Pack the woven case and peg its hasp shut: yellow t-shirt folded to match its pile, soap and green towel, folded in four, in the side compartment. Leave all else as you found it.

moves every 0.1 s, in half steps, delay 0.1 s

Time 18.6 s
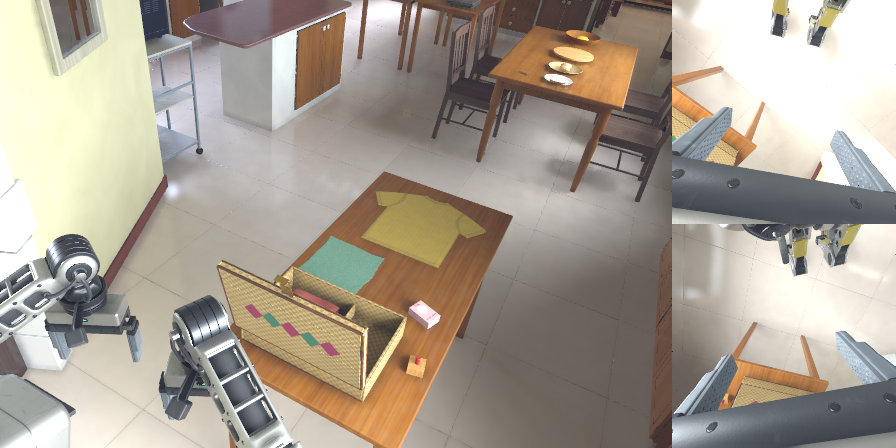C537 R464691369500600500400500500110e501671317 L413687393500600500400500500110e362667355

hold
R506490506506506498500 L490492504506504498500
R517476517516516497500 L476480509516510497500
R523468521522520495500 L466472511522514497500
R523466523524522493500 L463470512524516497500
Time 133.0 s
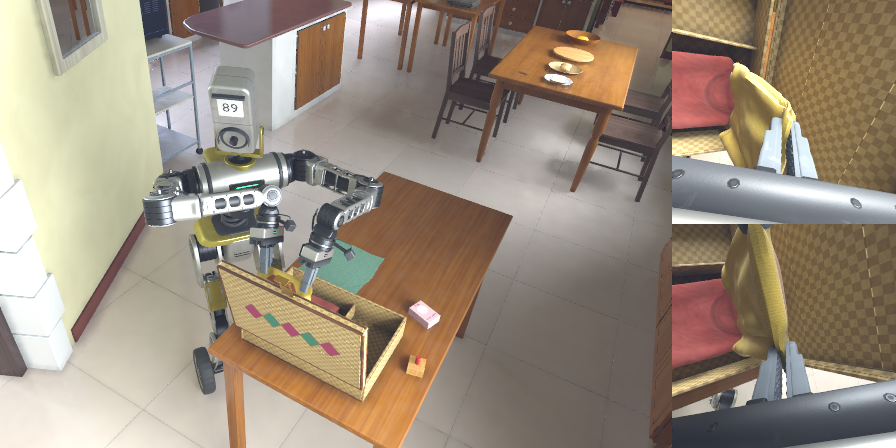C537 R471751520500585448456453424006e403704525 L499751504474588461456453424007e545723587

hold
hold
hold
hold
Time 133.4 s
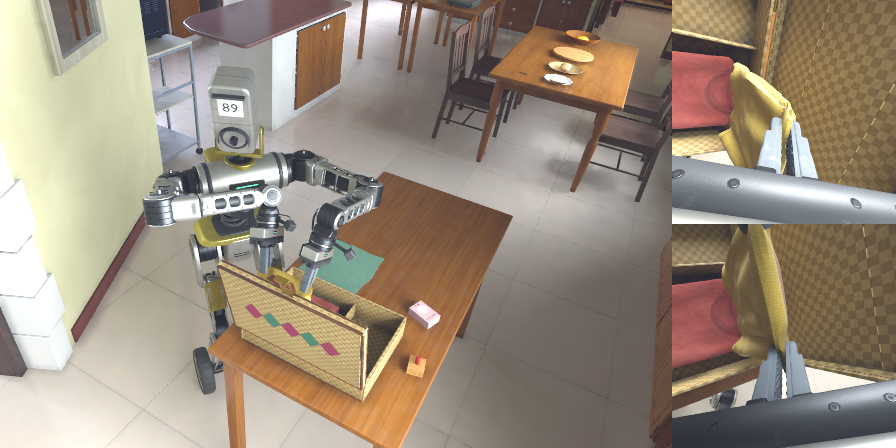C537 R471751520500585448456453424006e403704525 L499751504474588461456453424007e545723587

hold
hold
hold
hold
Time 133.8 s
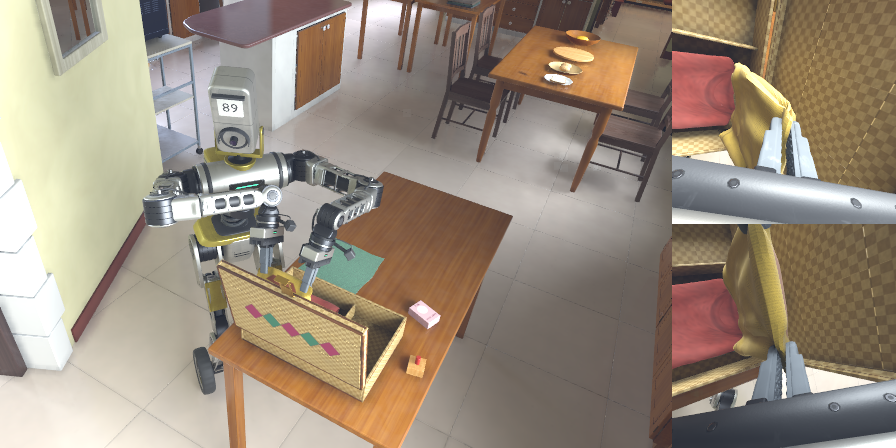C537 R471751521500585448456453424006e403704525 L499751504474588461456453424007e545723587

R498512498496500502500 L498514496498500502500
R496526494 L496528494496500502500
R496532492496500502500 L496534494496500502500
R494530492496500502500 L496530494496500502500
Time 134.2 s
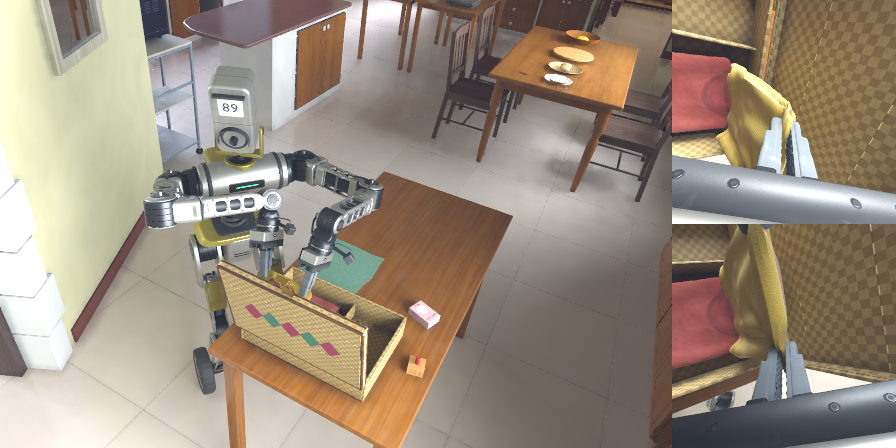C537 R471755520499584446456451425006e403705524 L499755503473587460456452424007e546724587

R496528496 L498526496
R500526498 L500526498
R500526502 L500526500
R502524506 L502524502
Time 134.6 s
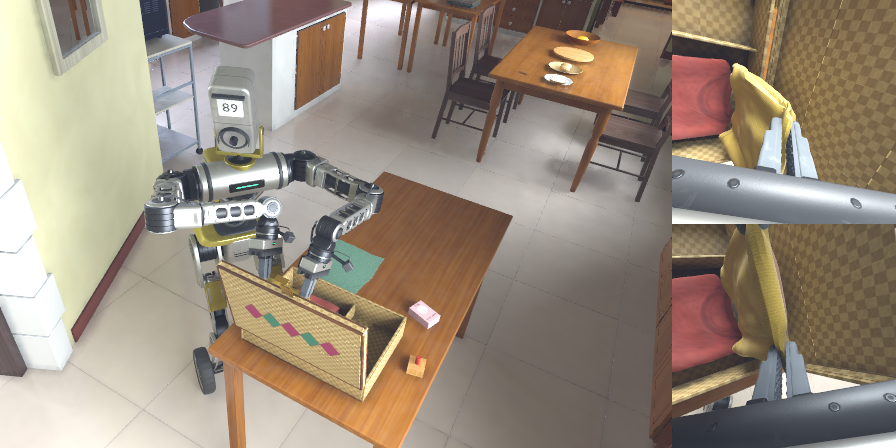C537 R470761519499584445456450425006e404708523 L498761502472587459456450425007e547728587

R509518514 L507518514
R517512525 L515512527
R519510531 L519510533
R519512533 L519512533
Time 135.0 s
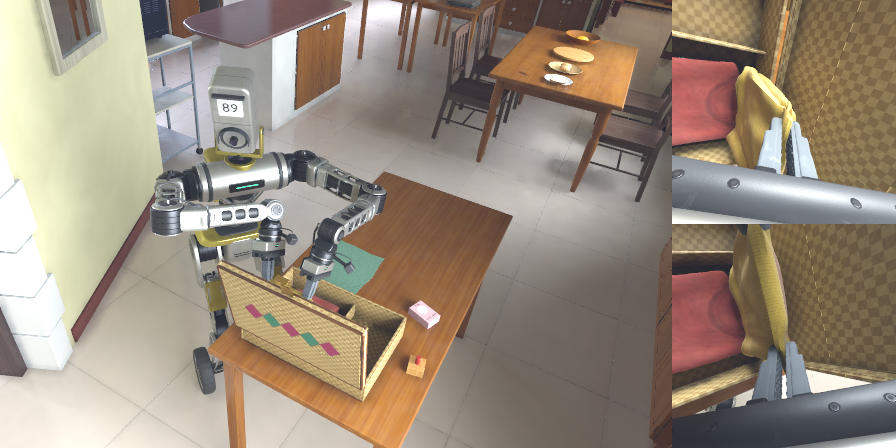C537 R472765523499584445456450425006e407710523 L501765506473587458456450425007e549730590

R521518535 L520518537500500502500
R524524539 L522524543
R526526543 L524526545
R524526543 L524526543
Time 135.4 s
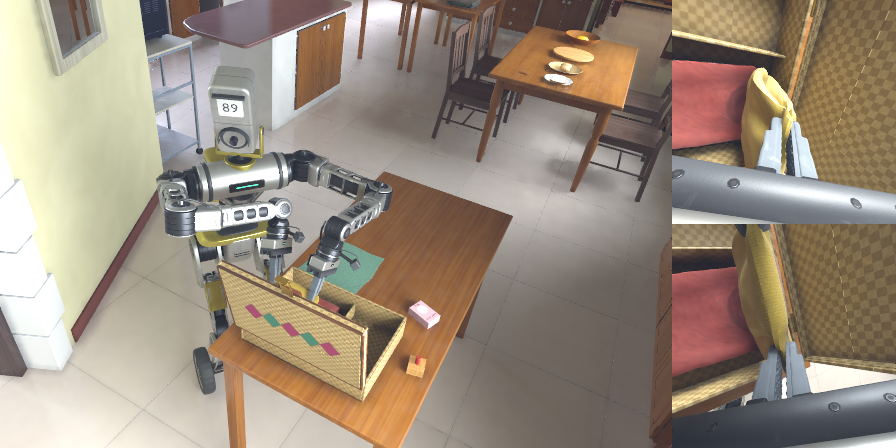C537 R477769531499584445456450425006e415711525 L505769515472586458457450425007e555733598

R520526539 L522526539
R519526533 L519526533
R519526531 L517528531
R517528531 L517530531
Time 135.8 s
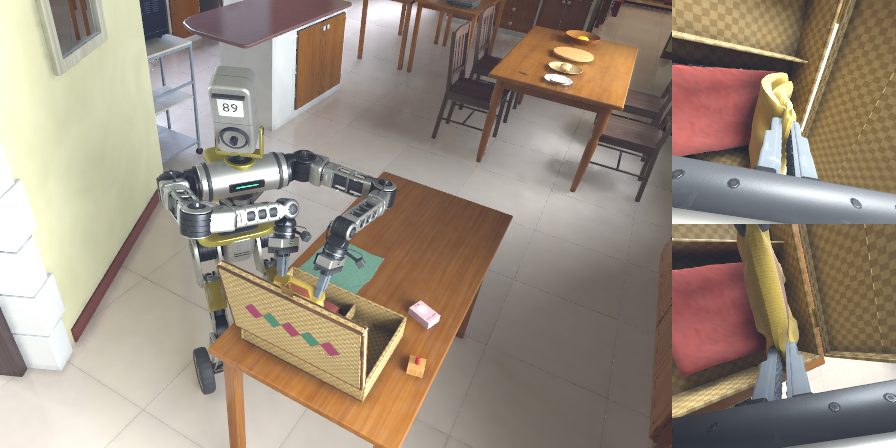C537 R482775539498584445456450425006e424714528 L510775523472586458457450425007e560736607

R517530531 L519530533
R517532531 L521528531
R517532531 L519530529
R515532529 L517532527
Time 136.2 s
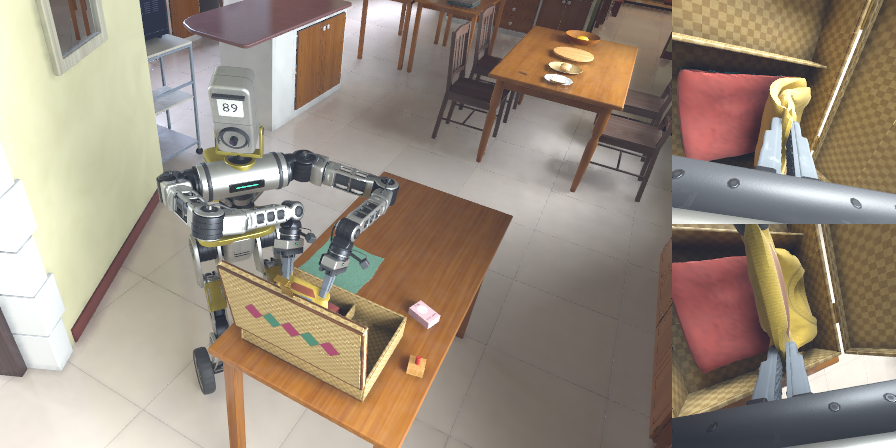C537 R486782546498584445456450425006e431718531 L514781529472586458457450425007e563738615

R513532527 L517534525
R513532527 L517532525
R513534527 L515532527
R513532527 L515530525
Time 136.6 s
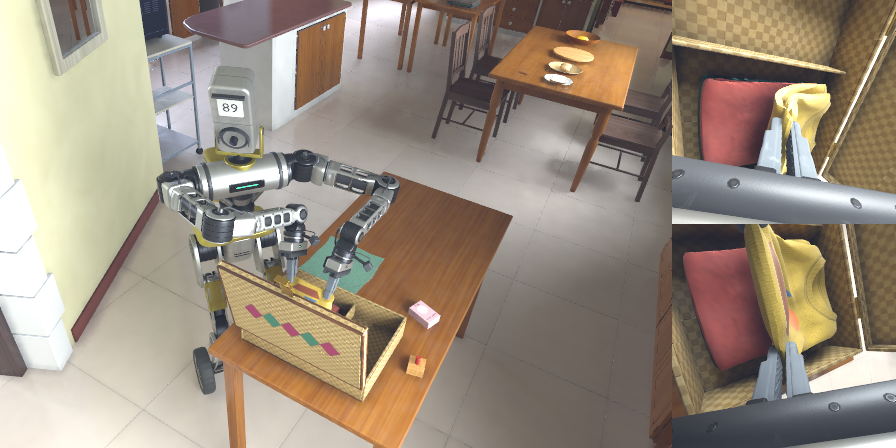C537 R489789551498584445456450425006e437723534 L518788535472586458457450425007e565741622

R507518516 L509518514
R502506506
L500500500
hold
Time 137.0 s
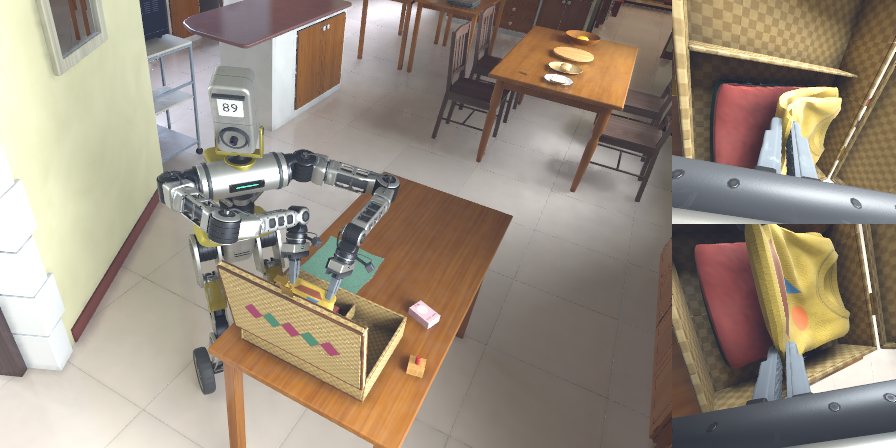C537 R490792554499584445456450425006e441725537 L519792538472587458456450425007e566742626

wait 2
R506508508 L506512508
R511520519 L511522519502500498500
R515526523502500500500 L513526523e503494518
R515524523 L511526521e503496520
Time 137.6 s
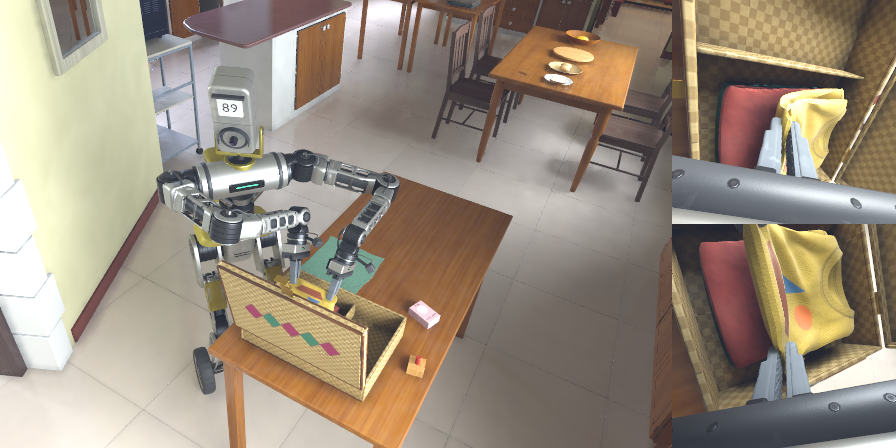C537 R491794556499584445456450425006e443727538 L520794540472587459456451425007e566743628

R511522521504498498500 L511522519502500498500
R511520521506498496500 L509522520506500496500
R511518517506500496500 L509520518506500496500
R509516514504500496500 L509518516506500498500
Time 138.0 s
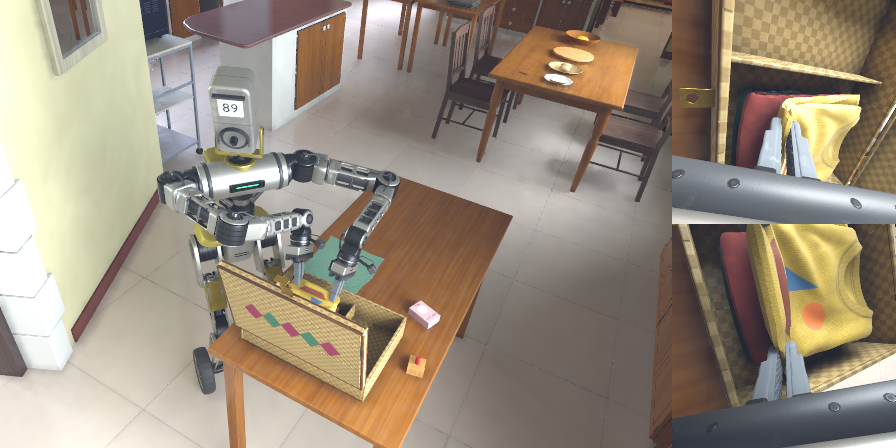C537 R494799561500585448456453423006e445730541 L523799544474588461455453424007e566742631

R506510510504500498500 L506512508504500498500
L502504502
hold
hold
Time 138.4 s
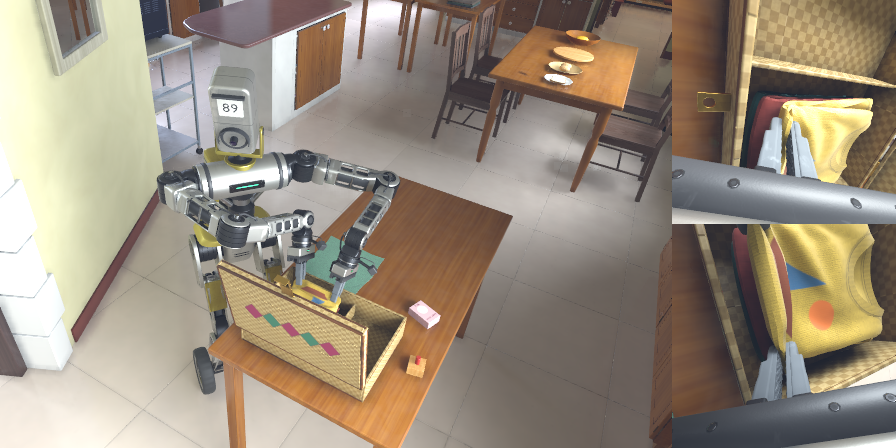C537 R496802563501587450455456422006e446732542 L524802546475590464454456422007e566743631

R500500500
hold
R500500500500500500525 L500500500500500500525
R500496500502500498500 L500498500504500498500
R502494502506500496500 L502494502506500496500
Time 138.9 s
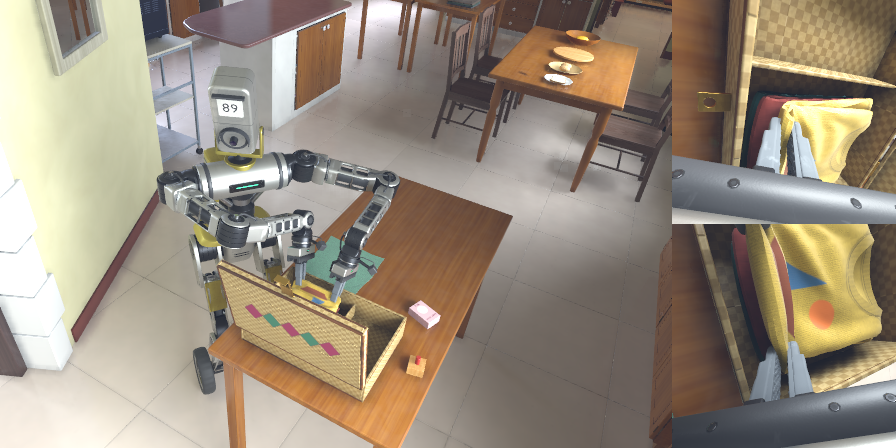C537 R496802563501587450455456422024e446732542 L524802546475590464454456422022e566743632

R502492502508500494500 L502492502508498494500
R502494502508500494500 L500492502508498494500
R502494502508500494500 L502494502508500496500
R500496504508500496500 L502494504508500496500
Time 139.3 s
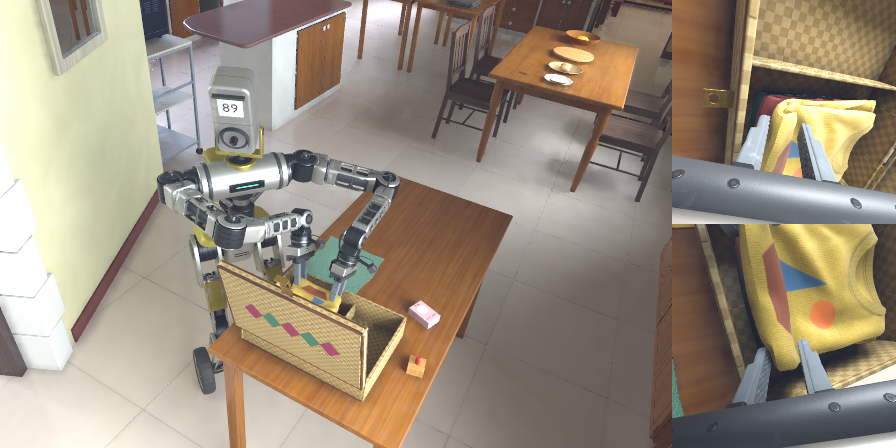C537 R496800563504589455453462420031e444732539 L524800547479593469454462420032e566742629

hold
R500500500
hold
hold
hold
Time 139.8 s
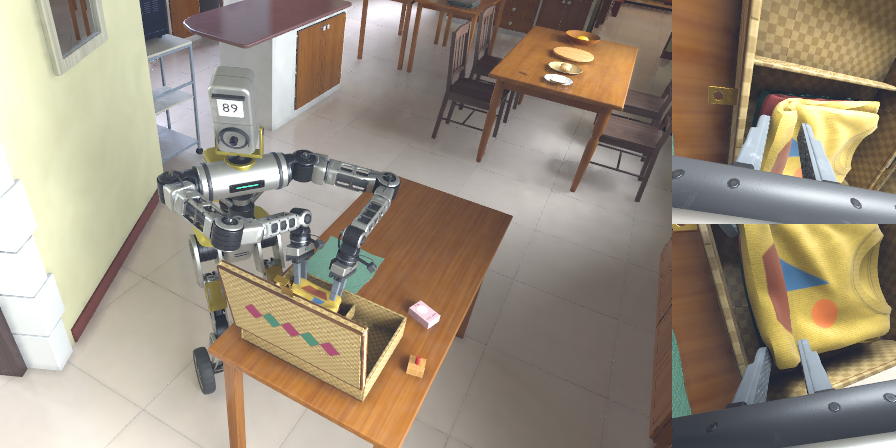C537 R496800563506591458453466419031e442732538 L525800547480594472453466419032e566741627

R502488502504500498500 L502490502504500498500
R504476506506500496500 L504478506506500496500
R504472506508500494500 L504470506508500496500
R504472506508500494500 L506470506508500496500
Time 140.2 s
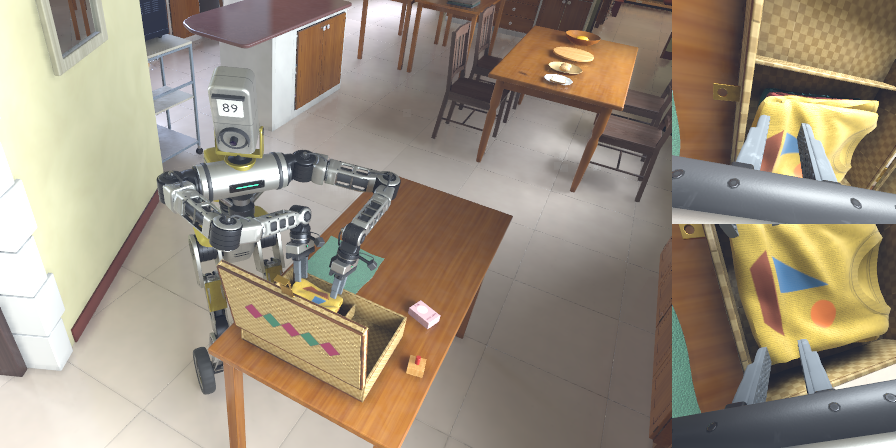C537 R496796564508592461452469418031e442731537 L525796548482595475453469418032e566740627

R504474506508500496500 L504472506508500494500
R502472504508500496500 L504470504508500494500
R494460492510500494500 L500460494510500494500
R485450479512500493500 L499450482512500493500
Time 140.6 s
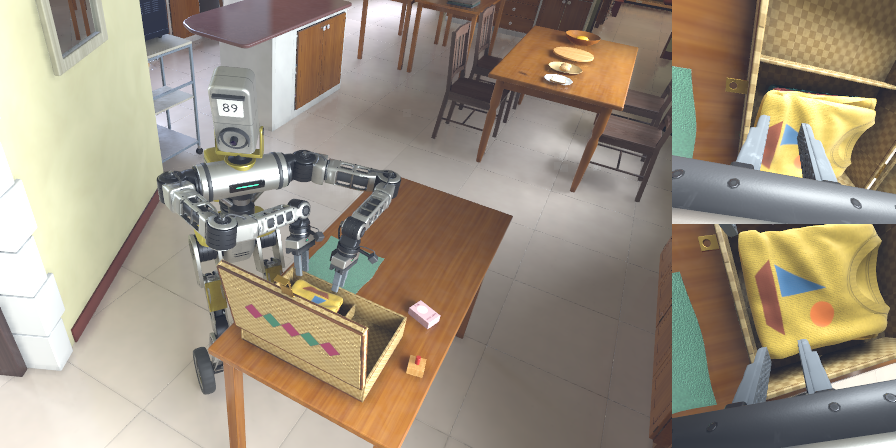C537 R497790565511594467451476416031e439729535 L526790549486597481452476416032e566737625

R481446473514500493500 L497446478514500493500
R481448473514500493500 L499446478514500493500
R483448473512500493500 L499446476514500493500
R483448473512500493500 L497446476514500491500
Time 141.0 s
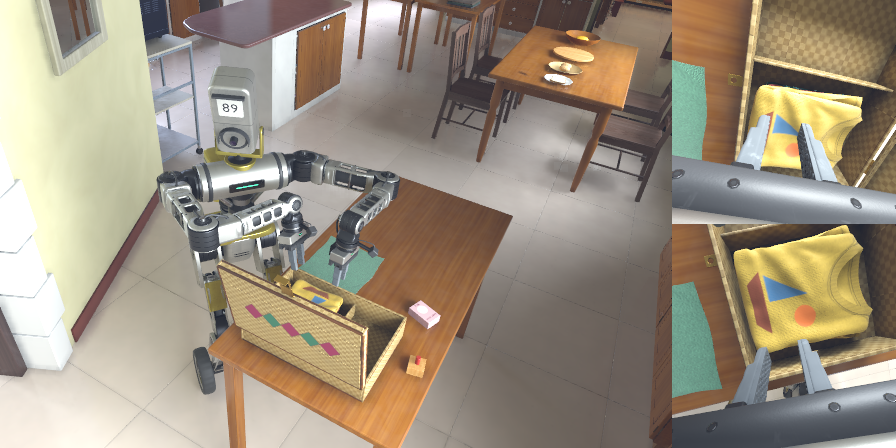C537 R493778560517596477450488414031e429725528 L526778544491599491451488414032e563732614

R483446473514500493500 L497446476514500491500
R483448475514500493500 L499450480514500493500
R489468485 L501468488
R496490496502500498500
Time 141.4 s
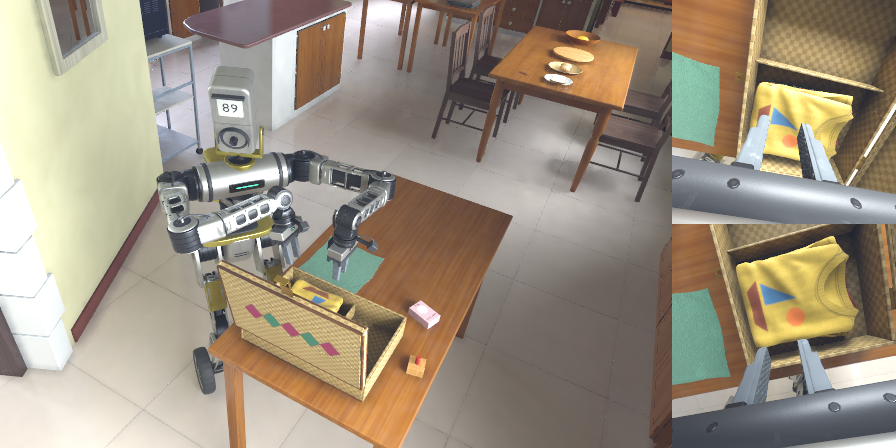C537 R489767554523596486450500414031e418723523 L525767539497600501450500413032e558726603

hold
hold
R500502500
hold
hold
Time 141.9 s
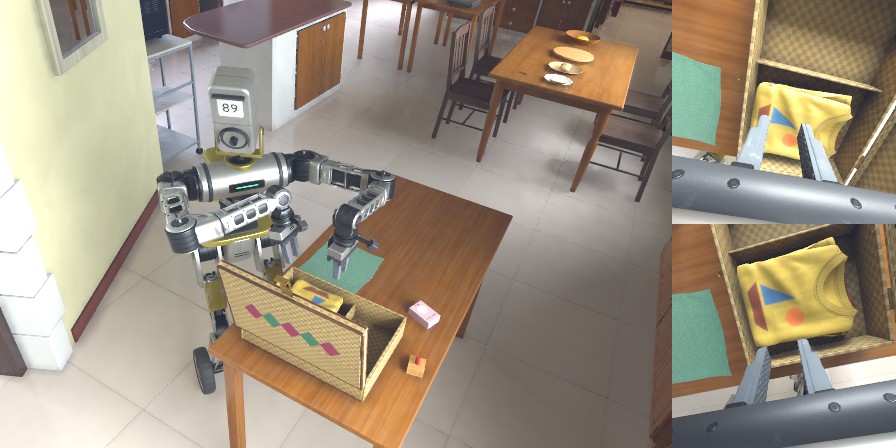C537 R489767554523596487450500413031e416723523 L525766539497600501450500413032e558725602

R502502500
hold
hold
hold
L534504505498504496540
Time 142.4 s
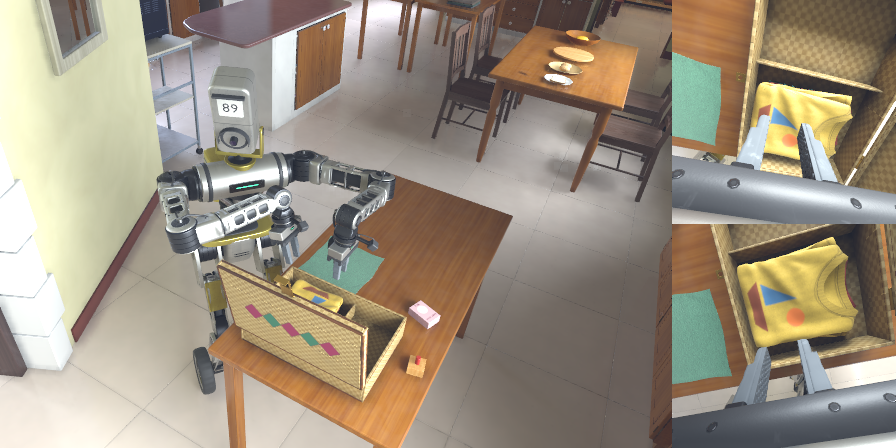C537 R489767554523596486450500414031e417723523 L525766539497600501450500413032e558725602

L570508513496508494540
L583510518494510496535e522502545
L581510518494510496500e520498547
L579512517494508494500
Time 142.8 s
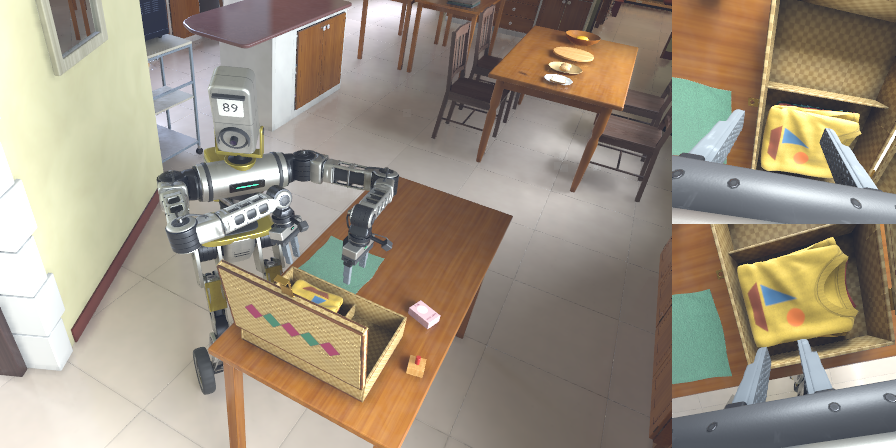C537 R490767554523596486450500413031e417723523 L539768542500600498445499416085e561726609

L579512519496508494500
L577512517494510494500
L577512515494510494500
L579512515496508492500
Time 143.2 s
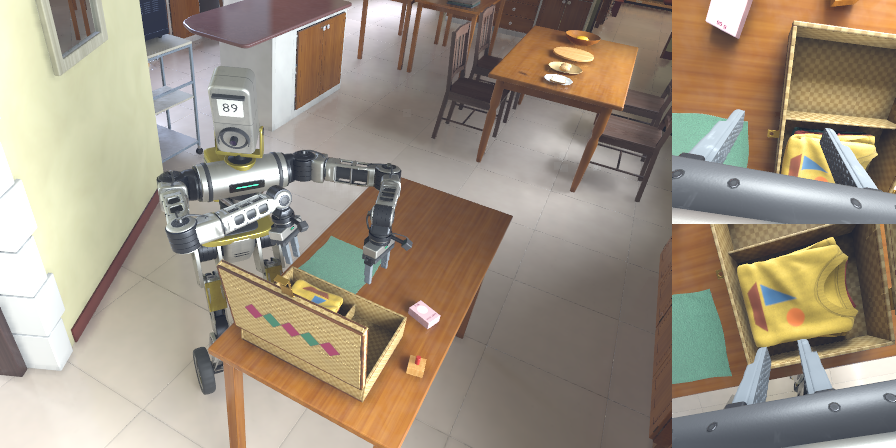C537 R489767554523596486450500413031e417723523 L556771546504600494439498421085e564727618

L577514517496508494500
L569524515496508496500
L564534509496508496500
L560540507498510496500
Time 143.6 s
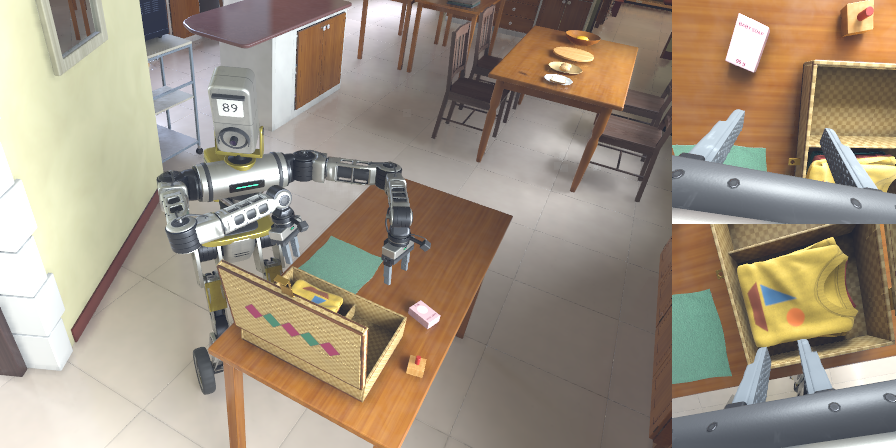C537 R489767554523596486450500414031e417723523 L572775549507599491434498425085e566729625

L558540507498510496500
L556542508498508496500
L556542510498508496500
L556542510498508496500
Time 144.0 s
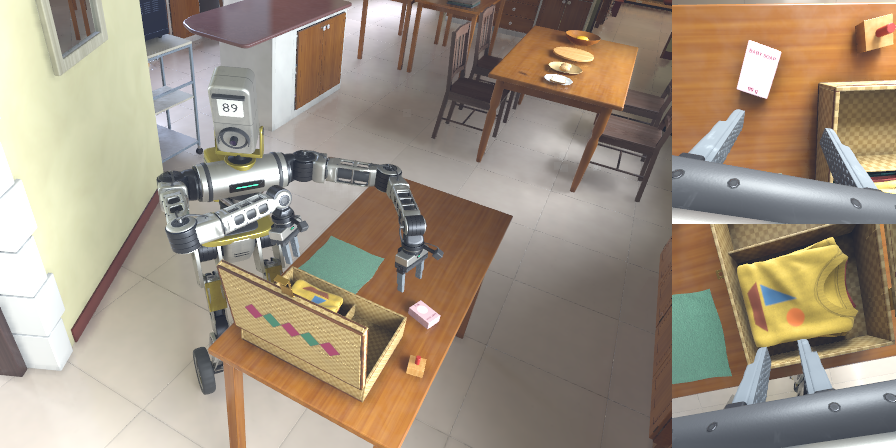C537 R489767554523596486450500414031e417723523 L585784550509599489429499429085e566732627

L556542510498508496500
L558542511498510496500
L552538508498508496500
L532524503498504498500
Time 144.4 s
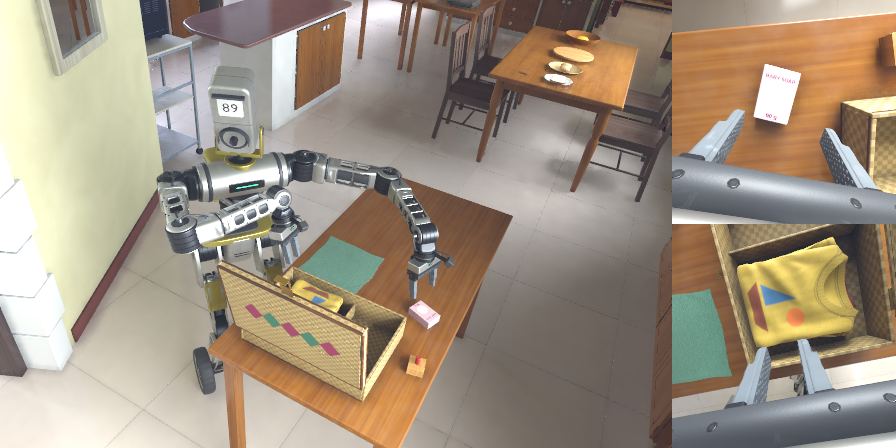C537 R489767554523596486450500414031e417723523 L598793552511599488425500434085e566736627

hold
hold
hold
L502528498
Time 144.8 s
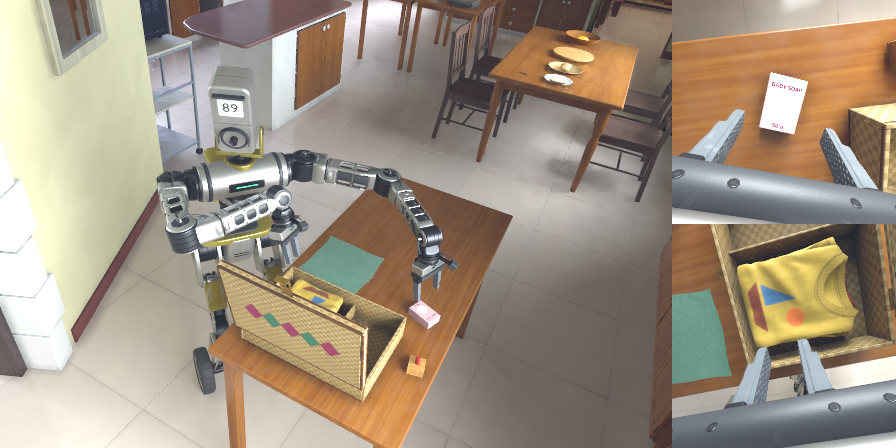C537 R489767554523596486450500414031e417723523 L600795553511598487424500435085e566737626

L504556496
L506570496
L508568496
L506558496
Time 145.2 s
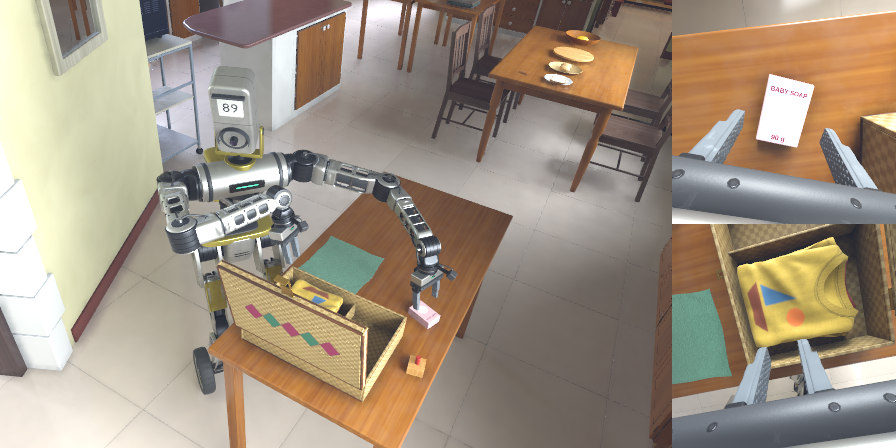C537 R489767554523596486450500414031e417723523 L601807552511599487424500435085e566740624

L506544496
L506538494
L504536496
L502522498
